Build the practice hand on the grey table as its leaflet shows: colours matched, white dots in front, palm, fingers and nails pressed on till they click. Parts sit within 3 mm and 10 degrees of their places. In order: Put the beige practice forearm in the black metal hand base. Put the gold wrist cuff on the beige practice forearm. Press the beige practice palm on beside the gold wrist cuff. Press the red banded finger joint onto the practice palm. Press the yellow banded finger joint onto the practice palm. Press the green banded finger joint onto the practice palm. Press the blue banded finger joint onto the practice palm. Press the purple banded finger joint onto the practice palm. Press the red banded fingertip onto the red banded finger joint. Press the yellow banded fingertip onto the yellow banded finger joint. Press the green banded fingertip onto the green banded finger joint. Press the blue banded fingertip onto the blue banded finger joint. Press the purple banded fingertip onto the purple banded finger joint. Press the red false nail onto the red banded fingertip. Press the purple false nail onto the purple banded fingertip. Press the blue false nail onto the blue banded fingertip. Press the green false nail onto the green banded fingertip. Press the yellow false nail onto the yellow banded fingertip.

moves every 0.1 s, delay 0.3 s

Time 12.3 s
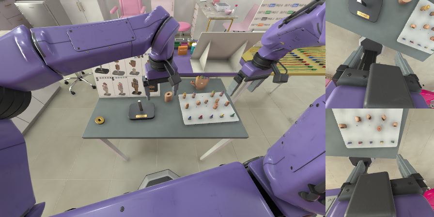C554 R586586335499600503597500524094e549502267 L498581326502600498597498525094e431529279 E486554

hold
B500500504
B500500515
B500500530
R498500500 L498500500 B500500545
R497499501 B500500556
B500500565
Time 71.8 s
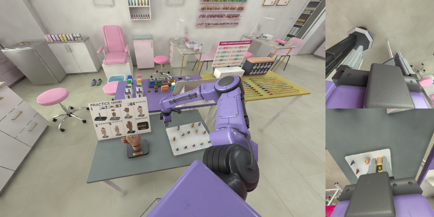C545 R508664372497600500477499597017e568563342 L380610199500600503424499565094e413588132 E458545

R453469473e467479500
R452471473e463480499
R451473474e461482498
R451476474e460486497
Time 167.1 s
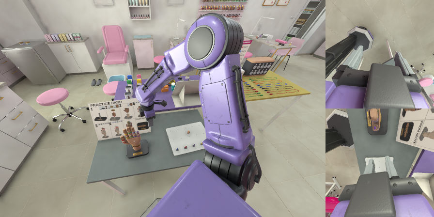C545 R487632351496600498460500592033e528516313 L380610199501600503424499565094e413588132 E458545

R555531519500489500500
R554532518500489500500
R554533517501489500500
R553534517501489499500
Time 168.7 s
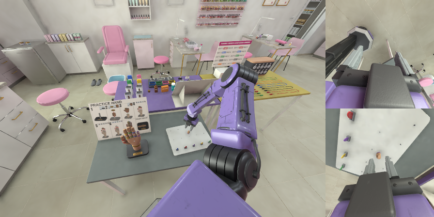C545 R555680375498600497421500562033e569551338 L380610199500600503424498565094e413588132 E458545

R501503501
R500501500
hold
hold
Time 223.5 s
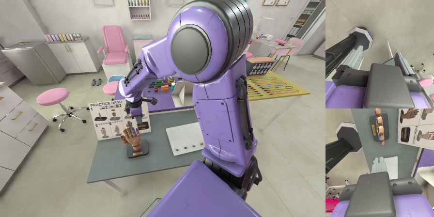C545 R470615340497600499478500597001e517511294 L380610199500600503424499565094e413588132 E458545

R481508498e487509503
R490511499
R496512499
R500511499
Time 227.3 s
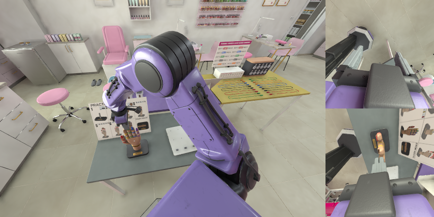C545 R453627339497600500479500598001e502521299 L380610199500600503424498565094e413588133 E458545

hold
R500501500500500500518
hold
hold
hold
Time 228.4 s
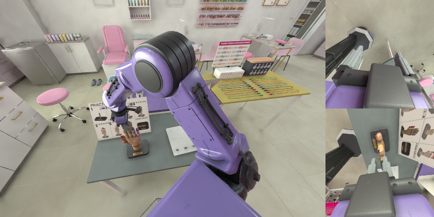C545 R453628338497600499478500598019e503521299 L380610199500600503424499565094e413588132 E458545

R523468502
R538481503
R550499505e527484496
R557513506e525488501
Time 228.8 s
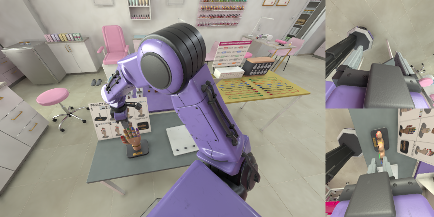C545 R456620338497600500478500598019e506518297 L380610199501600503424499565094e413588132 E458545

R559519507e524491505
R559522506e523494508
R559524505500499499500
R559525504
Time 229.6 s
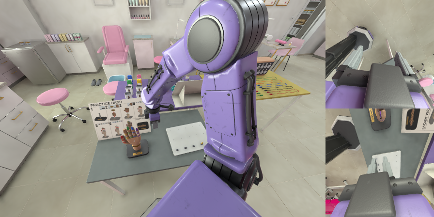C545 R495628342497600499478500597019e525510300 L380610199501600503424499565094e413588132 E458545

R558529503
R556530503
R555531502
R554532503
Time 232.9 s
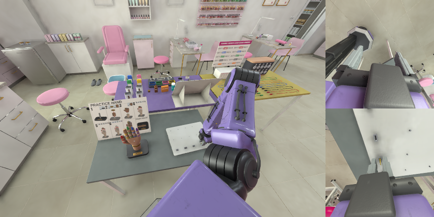C545 R577691349496600500477500597019e573554338 L380610199500600503424499565094e413588132 E458545

hold
R500500500500500500481
hold
hold
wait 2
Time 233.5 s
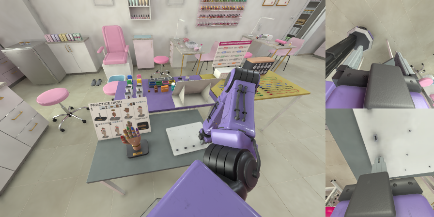C545 R577691349496600500477499597000e573554338 L380610199500600503424499565094e413588132 E458545

hold
R500494500
R500484501
R493473501
R482463499
R469459497
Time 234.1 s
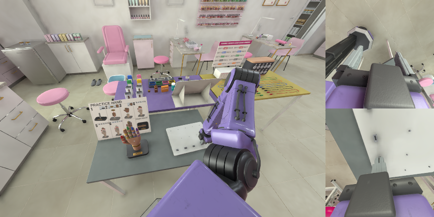C545 R577690349496600500477500597001e573553337 L380610199500600503424499565094e413588132 E458545

R459458497
R452460497
R449461496499501500500
R448463495
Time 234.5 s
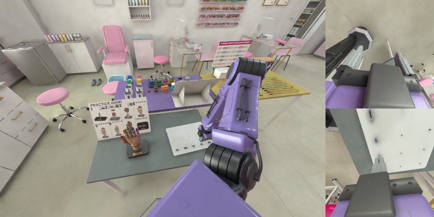C545 R571678349496600500477499597001e568542334 L380610199500600503424498565094e413588132 E458545

R448464495
R448465494e462472475
R447467495e464475474
R447468495e468478473
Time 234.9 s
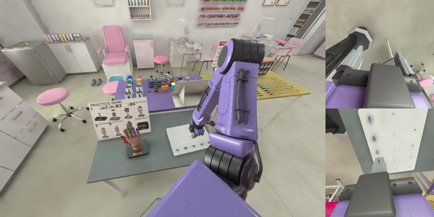C545 R554664347497600500478499597001e554528329 L380610199500600503424499565094e413588132 E458545

R446468495e474480471
R446468494e477482470
R445468495e479485470
R445468495e481488472
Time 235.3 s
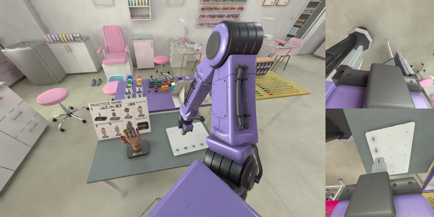C545 R535651346497600500478500597001e540518319 L380610199500600503424499565094e413588132 E458545

R444469495e482490475
R444470495e483493478
R444472495e483496480
R445473495e484498483
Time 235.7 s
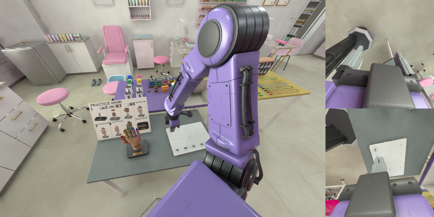C545 R515639344497600500478500597001e531512308 L380610199500600503424499565094e413588132 E458545

R444473495
R444473495
R442474495
R443476495
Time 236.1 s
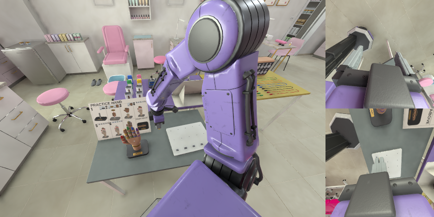C545 R495629342497600500478500597001e525510299 L380610199500600503424499565094e413588132 E458545

R444478495
R447482495
R451487496
R457494496
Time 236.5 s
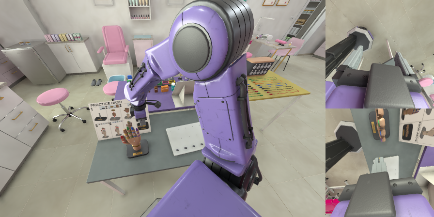C545 R474619340497600500478500597001e518511295 L380610199500600503424499565094e413588132 E458545

R464501496
R473507497500501500500e485512508
R482512499e490511511
R490514500
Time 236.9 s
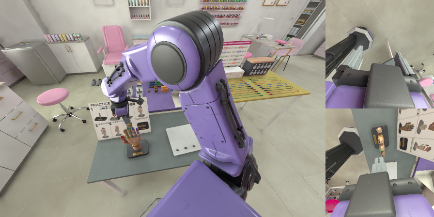C545 R456614338497600499478500597001e509515295 L380610199500600503424498565094e413588132 E458545

R496514501
R499512500
R500510500
R501508500
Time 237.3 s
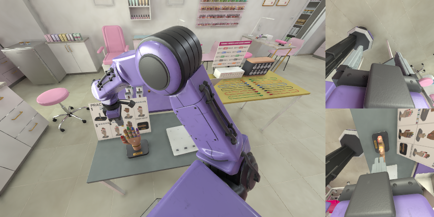C545 R448617337498600499479500598001e505519298 L380611199500600503424499565094e413588132 E458545

R501506500
hold
hold
hold
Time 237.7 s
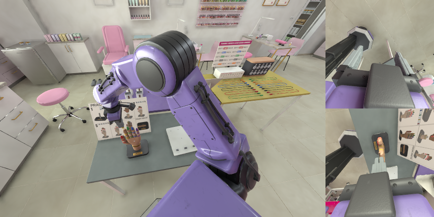C545 R448621337497600499478500598001e503521299 L380610199500600503424499565094e413588132 E458545

R500500500
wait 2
R500501500
R500504500
R500505500
R500506500
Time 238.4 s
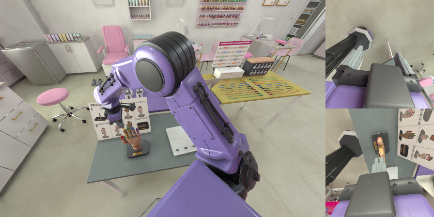C545 R448622337497600499478500598001e503521299 L380610199500600503424499565094e413588132 E458545

R501506500
R501506500
R501506500
R500506500
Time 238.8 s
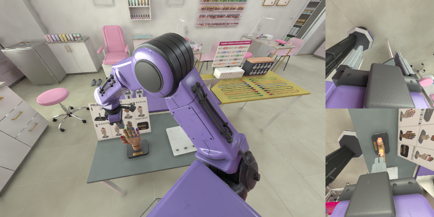C545 R448624337497600499478500598001e502522299 L380610199500600503424499565094e413588132 E458545

R500506500
R500506500
R500505500
R500506500
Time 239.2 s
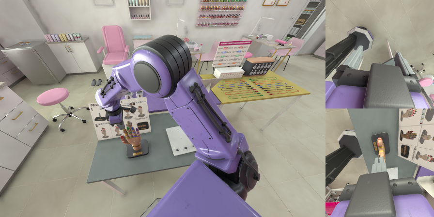C545 R448626337497600499479500598001e502523300 L380610199500600503424499565094e413588132 E458545

R500506500
R500506500
R500506499
R500506499
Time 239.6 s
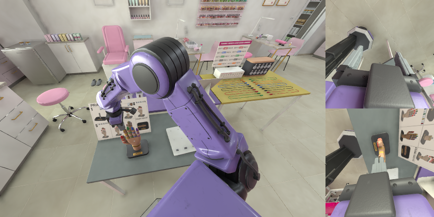C545 R448628337497600499478500598001e501523300 L380610199500600503424499565094e413588132 E458545

R500506500
R500507500
R501507500
hold
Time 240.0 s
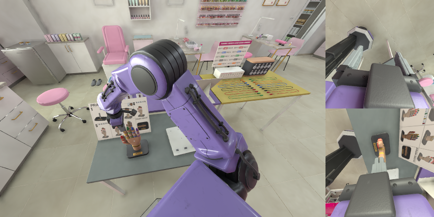C545 R448630337497600499478500598001e500524301 L380610199500600503424499565094e413588132 E458545

hold
R500505501
R500504501
R500502501
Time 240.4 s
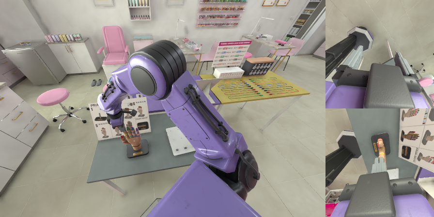C545 R447631338497600500478499598001e499525302 L380611200500600503424498565094e413588133 E458545

hold
hold
R500501500
hold
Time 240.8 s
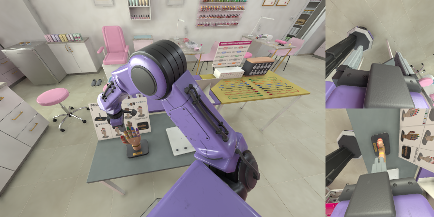C545 R448631337497600500478500598001e500525301 L380610199500600503424498565094e413588133 E458545

hold
R500501500500500500533
hold
hold
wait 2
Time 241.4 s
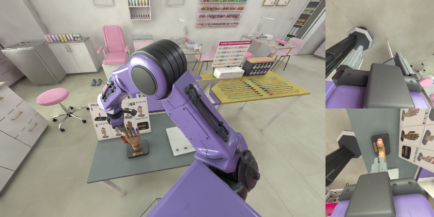C545 R448631337497600499478500598019e500524301 L380610199500600503424499565094e413588132 E458545

hold
R500495500
R500486500
R502475495
R506468485
R511472472
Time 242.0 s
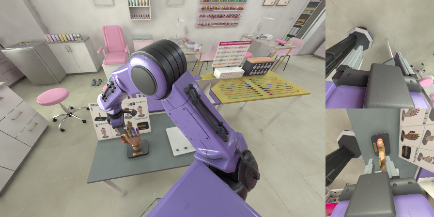C545 R448630337497600499478500598034e500524301 L380610199500600503424499565094e413588132 E458545

R517485458e521478479
R520501450e519482481
R520512449e516487487
R517518452e510492489
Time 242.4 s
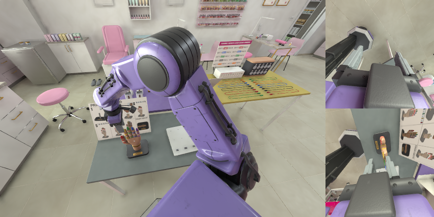C545 R450621332497600500478500598034e505518296 L380610199501600503424499565094e413588132 E458545

R515521456e506495494
R514522462e502498496
R513521469e499500498
R510520476e497502502
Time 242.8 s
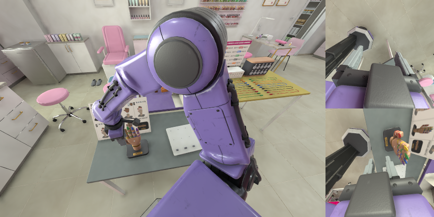C545 R456623315497600500478499598034e511513290 L380610199501600503424499565094e413588133 E458545

R508519483e495504504
R505516489
R503513495
R501508497
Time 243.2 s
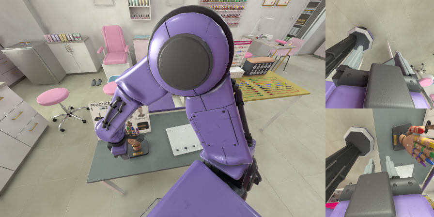C545 R461631302497600500478499598034e511512288 L380610199501600503424499565094e413588133 E458545

R500505499
hold
hold
hold
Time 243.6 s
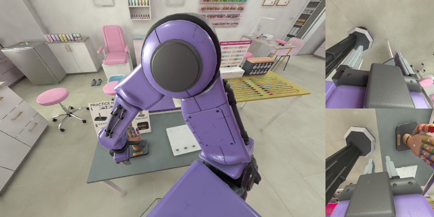C545 R462636299497600499478500598034e509514289 L380610199500600503424499565094e413588132 E458545

hold
hold
hold
hold
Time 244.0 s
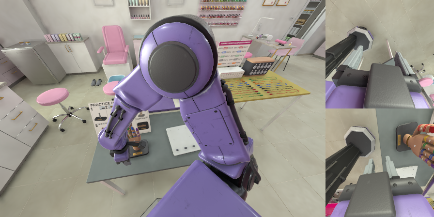C545 R462636299497600499478500598034e508514289 L380610199500600503424499565094e413588132 E458545

hold
hold
hold
hold
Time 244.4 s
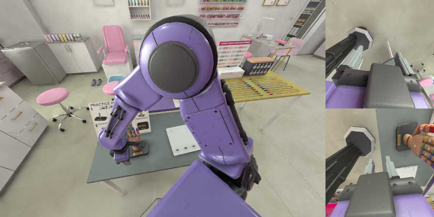C545 R462636299497600499478500598034e508514289 L380610199500600503424499565094e413588132 E458545

hold
hold
hold
hold
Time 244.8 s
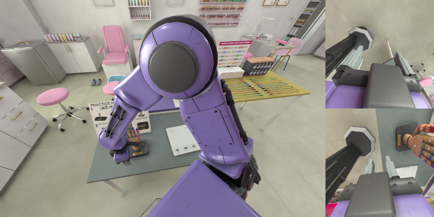C545 R462636299497600499478500598034e508514289 L380610199500600503424499565094e413588132 E458545

done
